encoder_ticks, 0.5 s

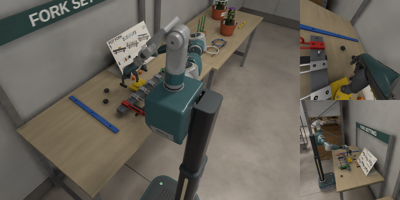R joints 77 78 -97 101 98 -37 -26, 501 -310 115, 0 -1 -100, 75 66 -1, 52, tips 16 1 124, 15 92 125, 6 43 74, -10 41 66, -21 39 59. Torso joints 781. Base. Camera -218 601 1074, 38 -61 -70, -85 -53 0
2922,2931,946,3201,3166,1627,1755,52,16,1,124,15,92,125,6,43,74,-10,41,66,-21,39,59,781,0,0,2048

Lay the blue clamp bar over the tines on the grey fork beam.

2898,2687,957,3089,3203,1604,1644,39,15,9,116,15,82,113,6,44,74,-10,41,66,-21,39,59,781,0,0,2048
